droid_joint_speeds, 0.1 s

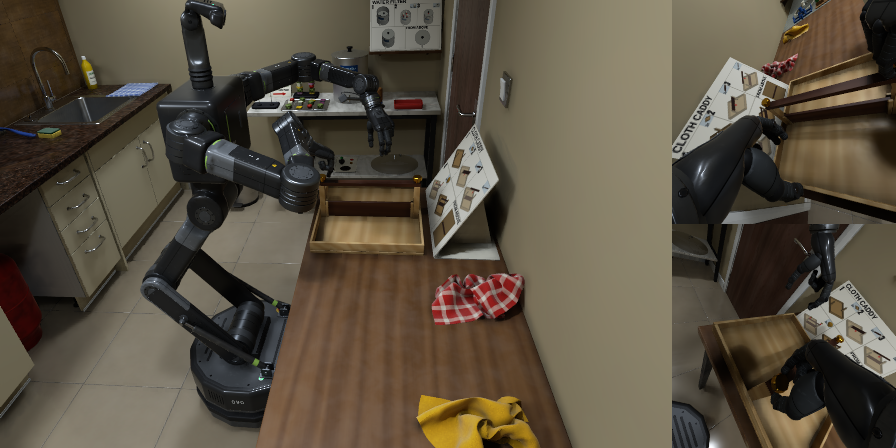R joints 76 19 -84 130 44 -90 73, 321 50 163, 0 1 -100, 84 54 0, 19, tips 14 24 124, 15 72 125, 7 43 70, -10 41 63, -21 40 56. L joints 96 57 -98 97 106 -51 -23, 498 216 190, 0 0 -100, -54 84 0, 69, tips 15 -5 125, 24 -89 125, 6 -89 125, -10 -41 66, -22 -39 60. Torso joints 330. Base. Camera 540 -1289 833, -11 84 -54, 99 11 -4

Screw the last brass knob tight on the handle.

[0.00, 0.00, 0.00, 0.00, 0.00, 0.00, 0.00, 0.89, -0.055, 0.043, 0.001, 0.052, -0.042, 0.000, 0.000, 0.000, 0.000, 0.000, 0.000, 0.000, 0.000, 0.000, 0.000, 0.00, 0.00, 0.00, 0.00, 0.00, 0.00, 0.00, 0.28, 0.000, 0.000, 0.000, 0.000, 0.000, 0.000, 0.000, 0.000, 0.000, 0.000, 0.000, 0.000, 0.000, 0.000, 0.000, 0.000, 0.000, 0.000, 0.00]
